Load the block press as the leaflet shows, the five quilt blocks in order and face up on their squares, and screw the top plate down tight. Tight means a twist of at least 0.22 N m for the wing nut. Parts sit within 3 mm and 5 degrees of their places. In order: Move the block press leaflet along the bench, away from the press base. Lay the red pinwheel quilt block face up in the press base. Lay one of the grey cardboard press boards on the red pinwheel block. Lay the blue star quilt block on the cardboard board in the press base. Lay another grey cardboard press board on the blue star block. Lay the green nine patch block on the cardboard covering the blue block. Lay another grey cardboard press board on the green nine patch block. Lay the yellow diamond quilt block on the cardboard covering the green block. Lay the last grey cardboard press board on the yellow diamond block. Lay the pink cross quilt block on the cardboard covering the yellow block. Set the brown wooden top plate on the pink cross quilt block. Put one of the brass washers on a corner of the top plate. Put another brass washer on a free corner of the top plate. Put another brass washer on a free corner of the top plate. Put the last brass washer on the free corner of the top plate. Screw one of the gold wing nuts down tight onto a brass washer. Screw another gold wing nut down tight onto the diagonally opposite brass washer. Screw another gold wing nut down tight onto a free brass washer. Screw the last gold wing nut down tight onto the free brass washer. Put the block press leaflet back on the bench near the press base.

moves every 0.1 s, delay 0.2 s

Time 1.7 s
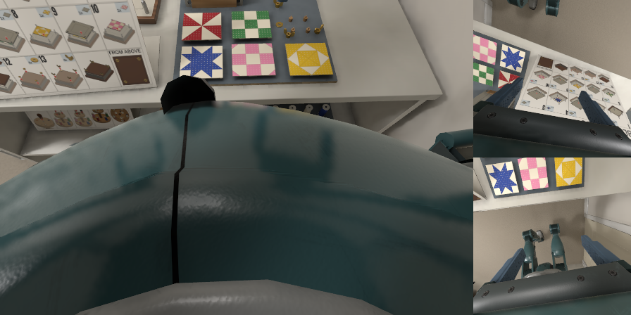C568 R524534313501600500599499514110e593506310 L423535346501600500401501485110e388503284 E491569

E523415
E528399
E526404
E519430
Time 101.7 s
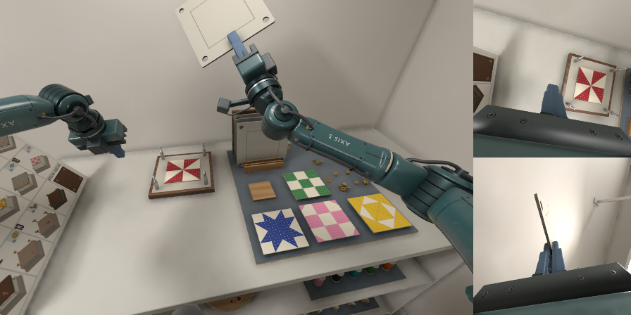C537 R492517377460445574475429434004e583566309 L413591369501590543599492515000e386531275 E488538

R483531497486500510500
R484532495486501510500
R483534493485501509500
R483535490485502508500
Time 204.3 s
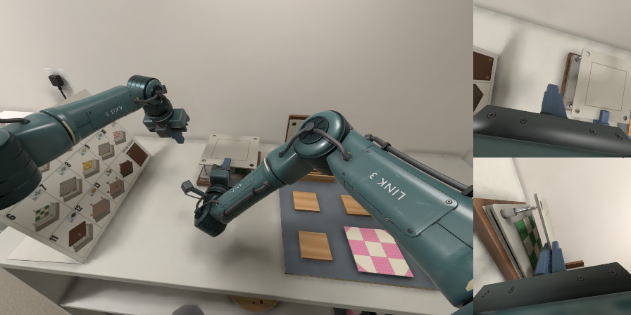C537 R489600376515499599500400499004e533546318 L452592389514590541599491486000e420540295 E488538

R500504500500500500500
R501505499499500500500e506509500
R500505500
R501506500e505509500
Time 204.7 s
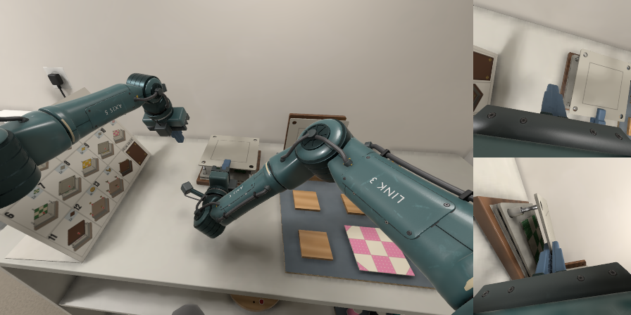C537 R489602376516499599500400499004e534550318 L452591389514590540599491486000e420540295 E488538

R500505500499499500500
R500504500e506508500
R500503500
R500504499e504509499
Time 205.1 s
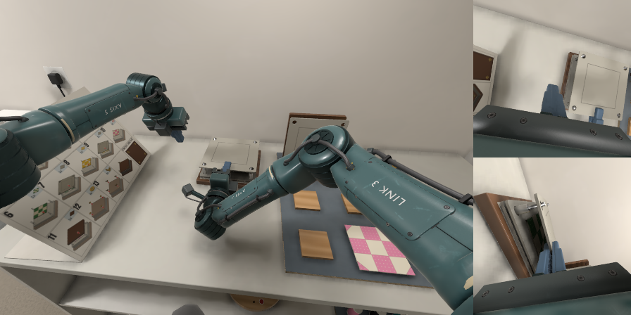C537 R489604376515501599500400501004e537552318 L452590388514590540599491486000e420540295 E488538

R500502500500500500500
hold
hold
hold
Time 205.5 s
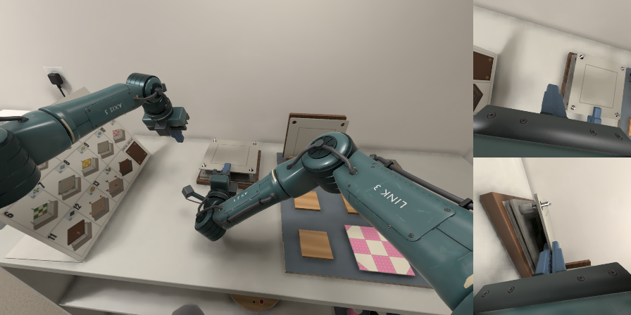C537 R489605376515501599500400501004e538556318 L452591388514590540599491486000e420540295 E488538

hold
R500500500500501500500
R500500500499501501500e503503499
hold
R500500501499500501500e506505500
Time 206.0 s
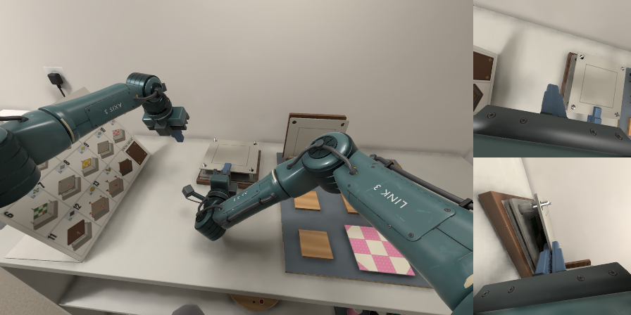C537 R489605376516502599500400502004e538556318 L452590389514590540599491486000e420540295 E488538

R499501500499500500500
R500501500499500500500
R500500500
R500501500499500500500
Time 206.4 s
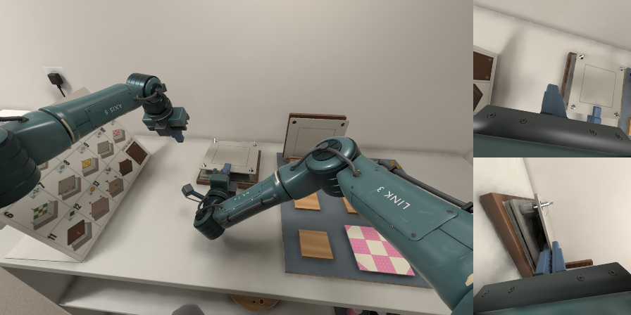C537 R489606376516504599501400504004e540558317 L452591388514590540599491486000e420540295 E488538

R500502500
R500502500
R500503500498500500500
R500503500
R500500500500500500500
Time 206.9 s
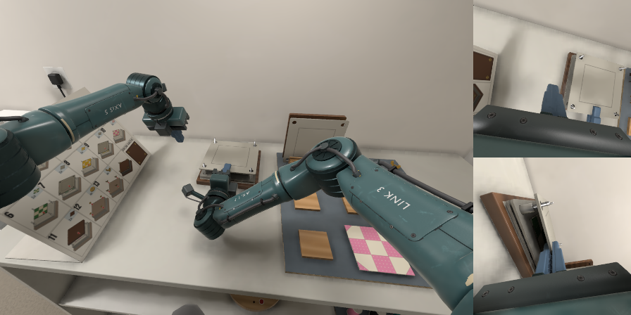C537 R489606376516504599501400504004e540558318 L452590389514590540599491486000e420540295 E488538

R500500500499500500500
hold
hold
hold
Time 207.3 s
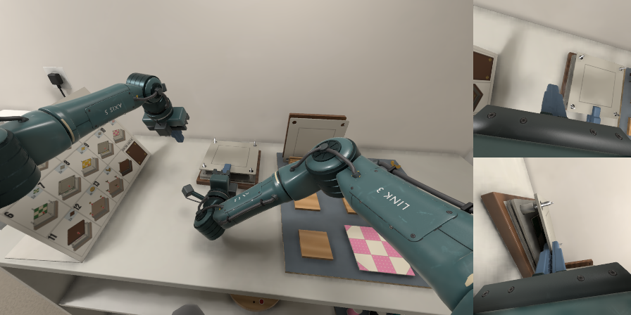C537 R489606376516504599501400504004e540558317 L452591388514590540599491486000e420540295 E488538

hold
hold
R500500501498500501500
hold
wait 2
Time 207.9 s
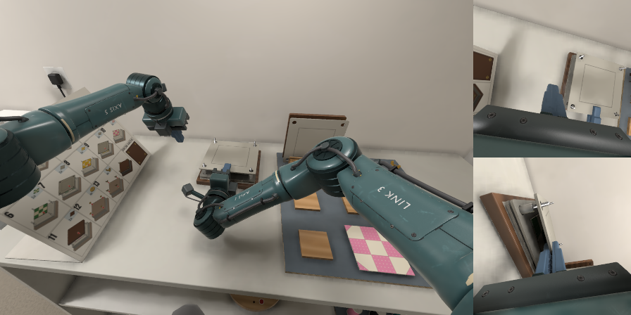C537 R489606376516505599501400505004e540558318 L452591389514590540599491486000e420540295 E488538

R500502500
hold
R501503500
R500503500
R500503500
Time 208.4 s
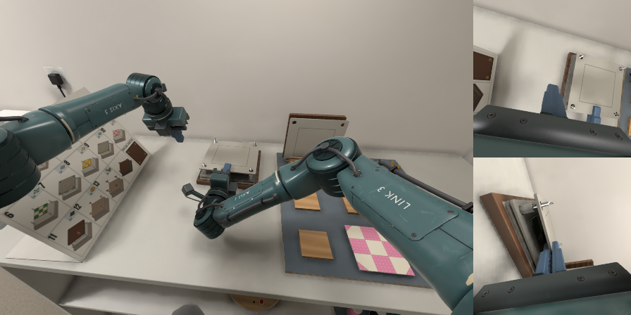C537 R489606376516505599501400505004e540558318 L452591389514590540599491486000e420540295 E488538

R500503500497500500500
R500503500
R500504500496500501500
R500500500500500500500
hold
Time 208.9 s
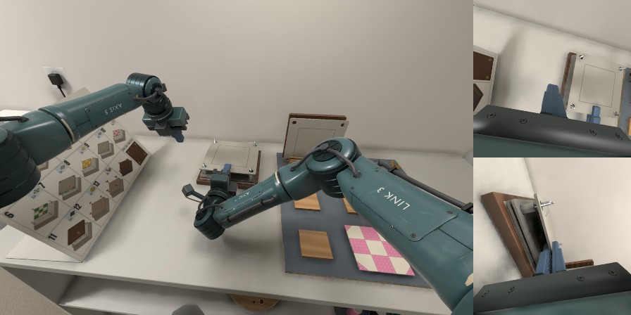C537 R489606376516505599501400505004e540558318 L452590389514590540599491486000e420540295 E488538

hold
hold
hold
hold
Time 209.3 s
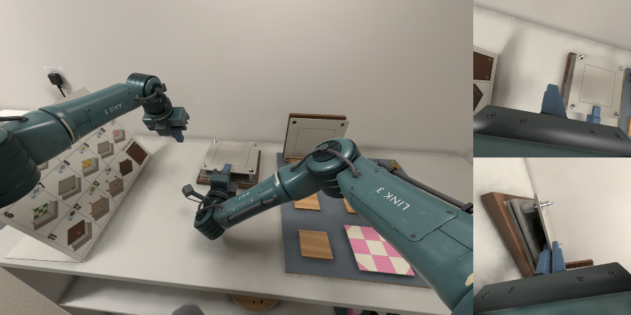C537 R489606376516504599501400504004e540558317 L452591389514590540599491486000e420540295 E488538

hold
hold
R500499500500500500500
R500499501
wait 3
R500500500
R500501500
R499502500499500500500
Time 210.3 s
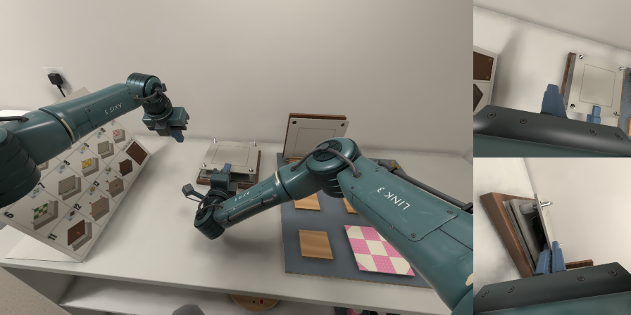C537 R489606376516504599501400504004e540558317 L452591389514590540599491486000e420540295 E488538

hold
R500502500
R500502500499500500500
R500501501499500500500
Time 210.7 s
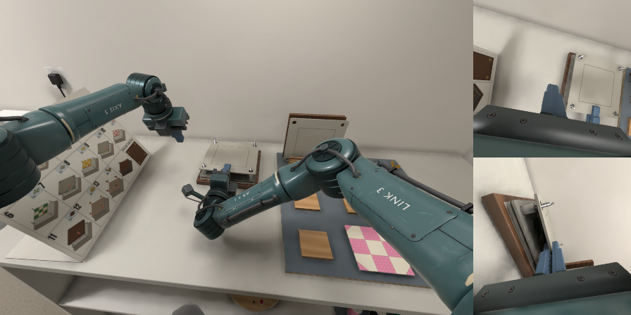C537 R489606376516505599501400504004e540558317 L452590389514590540599491486000e420540295 E488538

R500501501
R500501501499501500500
hold
R501501501
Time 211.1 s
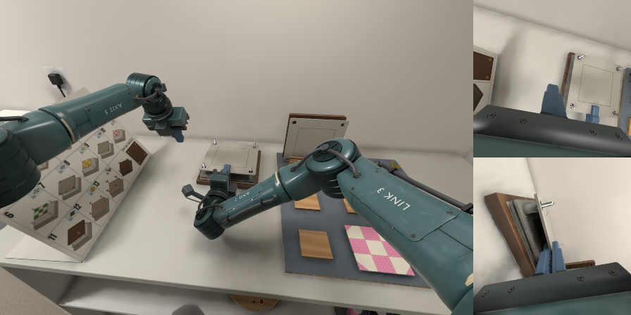C537 R489607376516506599501400506004e540559317 L452590389514590540599491486000e420540295 E488538

R501501501500500500500
hold
hold
R500500500500501500514
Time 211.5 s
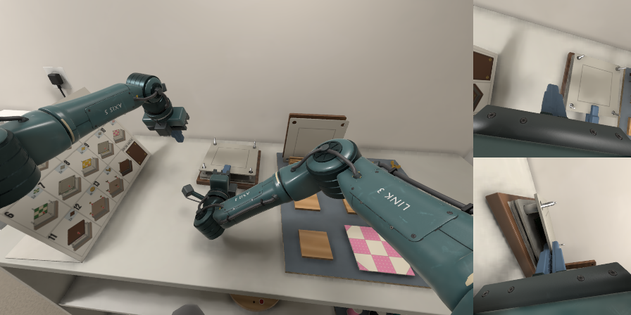C537 R489607376516507599502400507004e541559317 L452591389514590540599491486000e420540295 E488538

R500501500500501500511
hold
R500500499500500500506
R500500499
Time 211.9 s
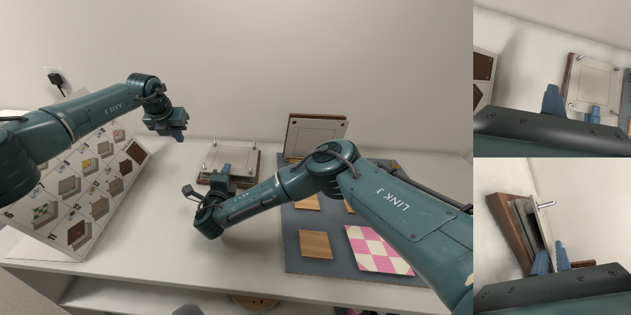C537 R489608376516507598502400507015e540559317 L452591389514590540599491486000e420540295 E488538

hold
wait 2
R500501498
R499501496
R498500492
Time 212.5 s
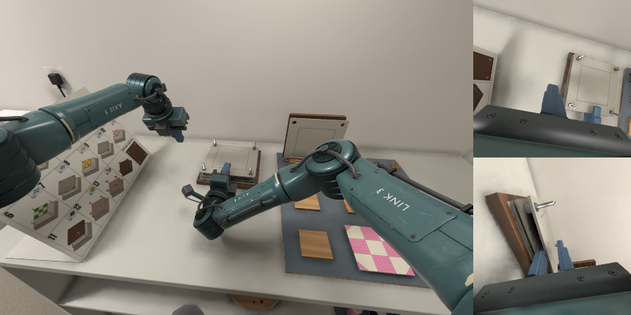C537 R489607376516506598502400506021e540559317 L452591389514590540599491486000e420540295 E488538

R498500488
R498499485499500500500
R498499485
R498498487
